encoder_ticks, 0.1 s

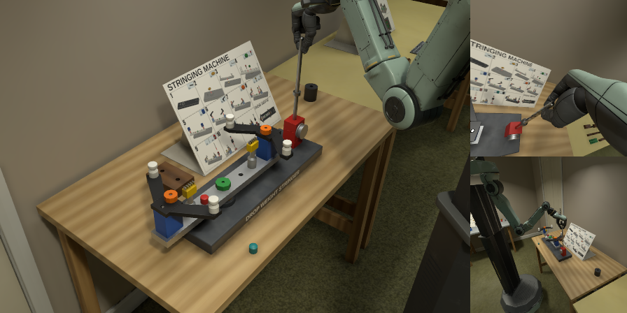R joints -16 12 121 -2 -93 3, 592 158 370, 5 1 -100, 98 21 5, 0, tips 20 44 148, 22 67 150, 8 54 76, -14 52 68. Torso joints 823. Base. Camera -588 579 895, 79 -16 -59, -19 -98 1
1866,2189,3420,2021,986,2078,0,20,44,148,22,67,150,8,54,76,-14,52,68,823,0,0,2048

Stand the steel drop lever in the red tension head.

1865,2187,3421,2020,987,2078,0,24,69,138,27,42,138,8,53,77,-14,52,68,823,0,0,2048
